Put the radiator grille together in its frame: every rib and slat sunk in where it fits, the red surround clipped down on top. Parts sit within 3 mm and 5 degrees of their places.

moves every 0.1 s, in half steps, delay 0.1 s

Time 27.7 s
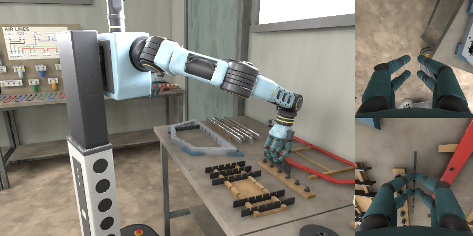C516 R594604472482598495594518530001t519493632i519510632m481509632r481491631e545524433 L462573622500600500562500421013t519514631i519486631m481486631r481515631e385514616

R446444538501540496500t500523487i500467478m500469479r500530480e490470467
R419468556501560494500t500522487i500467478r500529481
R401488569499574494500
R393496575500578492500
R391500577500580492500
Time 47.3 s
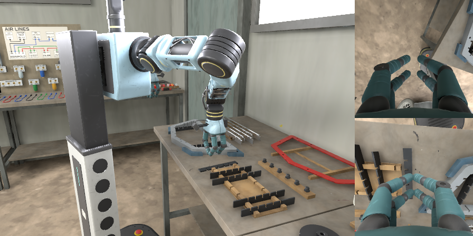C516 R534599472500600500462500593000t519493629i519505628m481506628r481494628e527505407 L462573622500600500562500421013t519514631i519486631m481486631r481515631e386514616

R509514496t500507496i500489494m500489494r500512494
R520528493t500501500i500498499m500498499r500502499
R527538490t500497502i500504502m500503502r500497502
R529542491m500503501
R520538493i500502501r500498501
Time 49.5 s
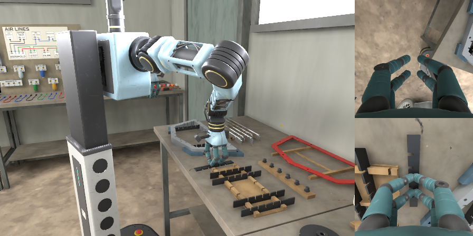C516 R536610472500600500462500592000t518494629i519504629m481505629r481495629e530512410 L462573622500600500562500421013t519514631i519486631m481486631r481515631e386514616

R494492499
R496476499t500499502i500501502m500501502r500499502
R499458498t500501502i500500502m500500502r500501502
R499448498t500501499i500498499m500498499r500503499
R498452500t500512494i500483491m500483491r500518491
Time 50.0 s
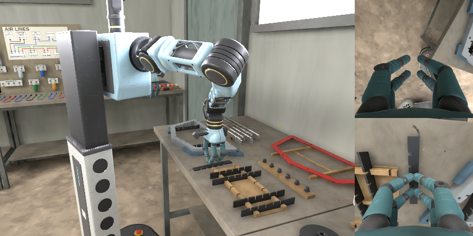C516 R534606473500600500462500593000t518493631i519506631m481506631r481493631e529510409 L462573622500600500562500421013t519514631i519486631m481486631r481515631e386514616

R498468500t500520489i500472482m500471482r500529482
Rt500521488i500469479m500469479r500531479
hold
Rt500517490i500474482m500474482r500527482
Rt500512493i500482488m500481488r500518488
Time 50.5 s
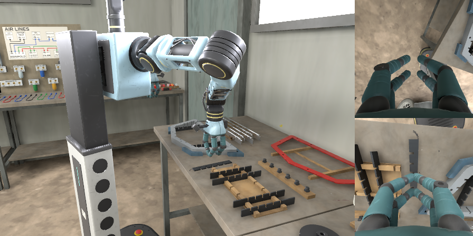C516 R534600473500600500462500593000t518495630i519505630m481504630r481495631e528506407 L462573622500600500562500421013t519514631i519486631m481486631r481515631e386514616

Rt500503498i500489494m500489494r500511494
Rt500482505i500516505m500516505r500484505
Rt500460506i500543506m500542506r500463506
Rt500448502i500552504m500554503r500442501
Ri500547497m500541499
Rt500475494i500530494m500530494r500469494
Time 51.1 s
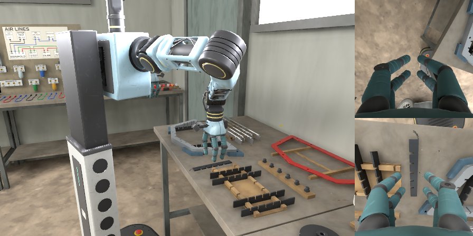C516 R534600473500600500462500593064t518457637i519537637m481538637r481463637e528506407 L462573622500600500562500421013t519514631i519486631m481486631r481515631e386514616

Rr500487495
Rt500494498r500495498
R500496500t500505499i500496499m500498498r500504499
R508484502t500512500i500489500m500489499r500512500
R517476506t500511500i500489500
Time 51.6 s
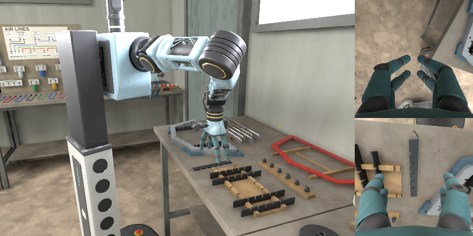C516 R534600473500600500462500593112t518435631i519565631m481566632r481434632e528506407 L462573622500600500562500421013t519514631i519486631m481486631r481515631e386514616

R529496509500500498500t500511500i500490500m500490500r500510500
R534526512500502498500t500512500i500489500m500489500r500510500
R524544510t500512496i500489499m500488498r500510499
R513542505t500511489i500489494m500489494r500510496
R502526499500500498500t500517482i500488487m500487486r500510489
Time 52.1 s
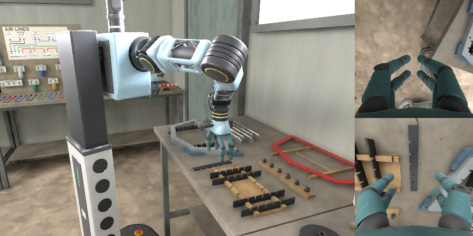C516 R540602475500600500463500593077t518455630i519548631m481548631r481451632e530509409 L462573622500600500562500421013t519514631i519486631m481486631r481515631e386514616

R499510498t500514485i500484483m500484483r500517482
Rt500510489i500487485m500487486r500515484
R498500500t500503496i500490489m500490490r500511488
Rt500502497i500493493m500497496r500507492
Rt500502498i500498497m500498497r500502497
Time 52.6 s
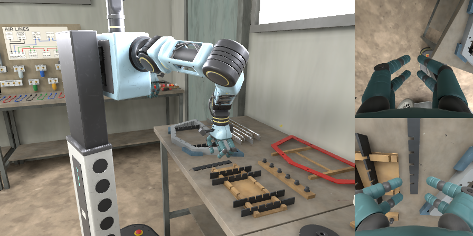C516 R541605475501600500463500593038t519474611i519528613m481528613r481472613e531511410 L462573622500600500562500421013t519514631i519486631m481486631r481515631e386514616

Ri500498498m500498498r500502498
Rt500502499i500497499m500496498r500503499
Rt500501500i500499499m500498499r500501499
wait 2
R498520500
R498540500
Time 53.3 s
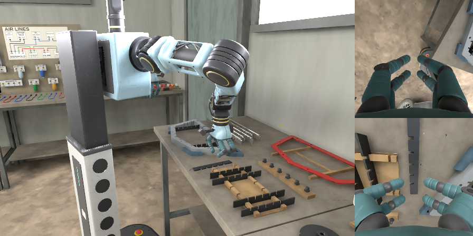C516 R541605475501600500463500593031t519476609i519524609m481524609r481476609e531511410 L462573622500600500562500421013t519514631i519486631m481486631r481515631e386514616

R499548498
R499542498
R499534498
R498526500
R498516500
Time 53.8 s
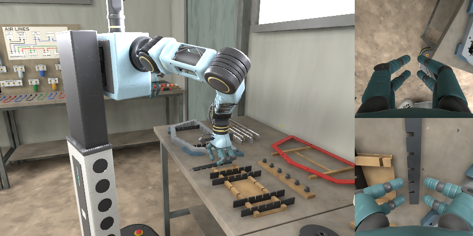C516 R541613475500600500463500593032t519476609i519524609m481524609r481476609e532516412 L462573622500600500562500421013t519514631i519486631m481486631r481515631e386514616

R498506500
hold
hold
Rt500505500i500495500m500495500r500505500
hold
Rm500495500r500505500
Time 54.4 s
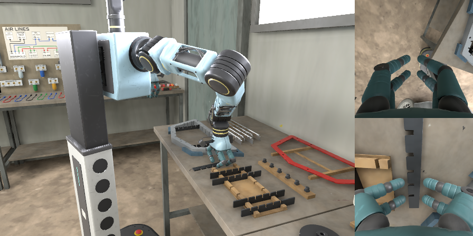C516 R541616475501600500463500593027t519479609i519522609m481522609r481478609e532517413 L462573622500600500562500421013t519514631i519486631m481486631r481515631e386514616

Rt500504500i500496500m500495500r500505500
Rt500504501i500496501m500495501r500505501
Rt500504501i500496501m500495501r500505501
Rt500504500i500496500m500495500r500505500
Rt500499500i500495500m500501500r500500499
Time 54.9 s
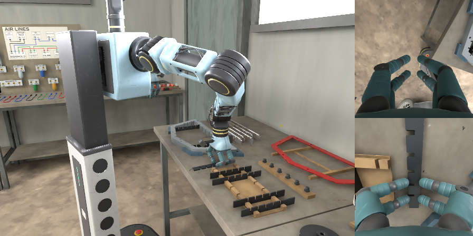C516 R541616475501600500463500593014t519485609i519516609m481515610r481485610e532517413 L462573622500600500562500421013t519514631i519486631m481486631r481515631e386514616

Rt500501499i500498499m500498498r500502498
Rt500502499i500497498m500495497r500504498
R499498498i500498498r500504498
R499492498t500502499m500497499r500503499
R499482498m500496498r500504498
R500470500t500502498i500497498m500496497
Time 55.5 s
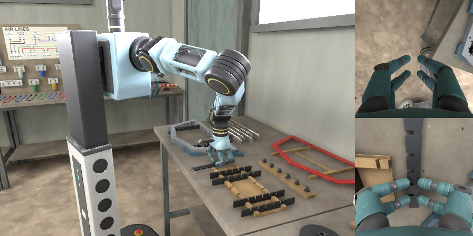C516 R541615475501600500463500593012t519486608i519514608m481514609r481486608e532517412 L462573622500600500562500421013t519514631i519486631m481486631r481515631e386514616

R498454500m500495496r500505497
R500438500t500503498i500496497m500494496
R499434498i500495497r500506496
R499442498m500493496
R498460500
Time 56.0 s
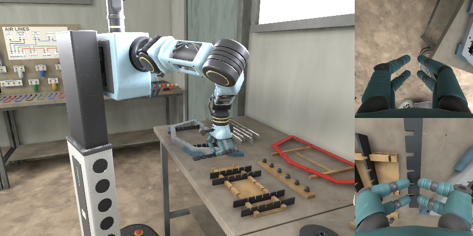C516 R541603475501600500463500593011t519486608i519514608m481514609r481486608e530511410 L462573622500600500562500421013t519514631i519486631m481486631r481515631e386514616

R498480500
hold
R500498500
hold
hold
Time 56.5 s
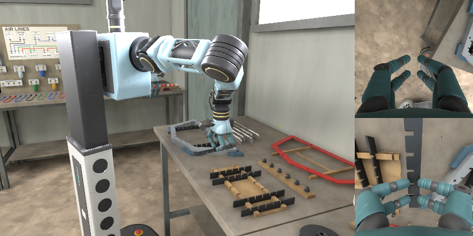C516 R541600475501600500463500593011t519486608i519514608m481514609r481486608e529508409 L462573622500600500562500421013t519514631i519486631m481486631r481515631e386514616

hold
R499474498
R498448501500496500500
R497432514500478500500
R494436525498458500500
R495454538498438500500
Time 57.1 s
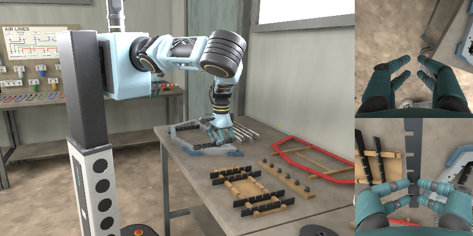C516 R541594475501600500461500592011t519486608i519514608m481514609r481486608e528505407 L462573622500600500562500421013t519514631i519486631m481486631r481515631e386514616

R495472548500426502500
R494486552500420502500
R494490552500420500500
R492492551500420498500
R492492551500420500500
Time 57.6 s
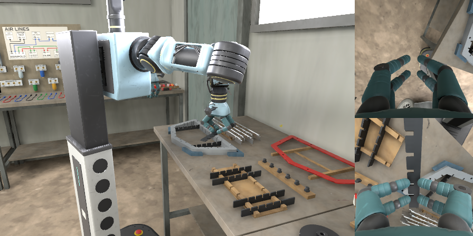C516 R540586485500600500420500560011t519486608i519514608m481514609r481486608e533512412 L462573622500600500562500421013t519514631i519486631m481486631r481515631e386514616

R492492551500420500500
R494492552500420500500e530534546
R494492552500420498500
R494492552500418498500
R492492550502418500500
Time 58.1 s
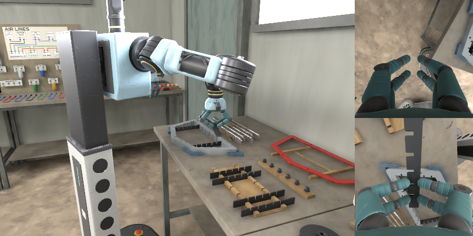C516 R538584499500600500400500494011t519486608i519514608m481514609r481486608e540521423 L462573622500600500562500421013t519514631i519486631m481486631r481515631e386515616

R492492550502420500500
R492492550500420500500
R494492552500420498500
R494492552500420498500
R494492552502420499500
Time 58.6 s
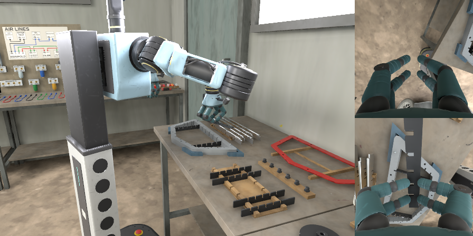C516 R537582511500600500424500435011t519486608i519514608m481513609r481486608e545527435 L462573622500600500562500421013t519514631i519486631m481486631r481515631e385514616

R492492551502420500500
R492492550500420500500
R492492550500420498500
R492490551502418499500
R489490553504418499500m500493494r500507495
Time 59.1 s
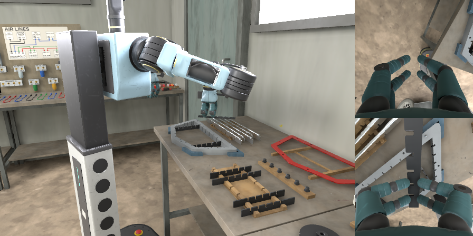C516 R535581523500600500478500402011t519486608i519514608m481513609r481486608e548530448 L462573622500600500562500421013t519514631i519486631m481486631r481515631e385514616

R489492555506420499500
R486492556510420502500
R482492557513422505500
R476490556520434509500
R469492550528450513500 L503498495
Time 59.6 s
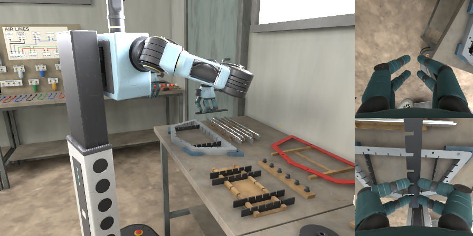C516 R533579536497600504541505409011t519486608i519514608m481514609r481486608e549530459 L462573622500600500562500421013t519514631i519486631m481486631r481515631e385514616

R468494540531470518500 L518494484493500494500
R466496529530486520500 L540488469486500488500
R470498524530498522500 L567482450479500483500
R468498523529502524500 L587478439474500479500
R470498522529502524500 L597476431471500476500
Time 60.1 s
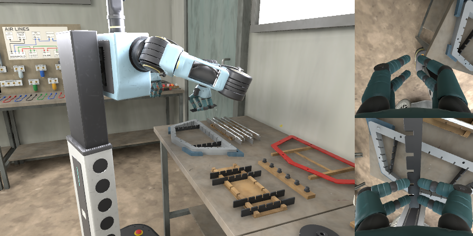C516 R525578546482596523560529425011t519486608i519514608m481514608r481486608e548533459 L469571617506600493561491422013t519514631i519486631m481486631r481515631e389516617

R468498523530502522500 L599474429467500476500
R468500521530500522500 L600474427467500474500
R468500521529500524500 L600474427467500474500
R468500521529500524500 L600476425467500474500
R468498521528502521500 L600478427467498474500
